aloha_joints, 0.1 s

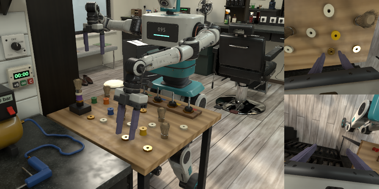R joints 113 100 -84 129 -74 115 -148, 256 -422 180, 0 0 -100, 0 100 0, 128. L joints 86 11 -92 26 88 -72 13, 711 216 26, 23 -1 -97, 5 100 0, 56. Torso joints 356. Base. Camera 1379 803 542, -74 -56 -37, -61 80 0
[1.507, 0.186, -1.608, 0.451, 1.537, -1.264, 0.224, 0.44, 1.979, 1.748, -1.470, 2.253, -1.292, 2.002, -2.578, 1.00, 0.356, 0.000, 0.000, 0.000]

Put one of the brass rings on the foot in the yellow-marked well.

[1.506, 0.189, -1.608, 0.459, 1.536, -1.263, 0.229, 0.44, 1.980, 1.748, -1.469, 2.253, -1.292, 2.002, -2.578, 1.00, 0.356, 0.000, 0.000, 0.000]
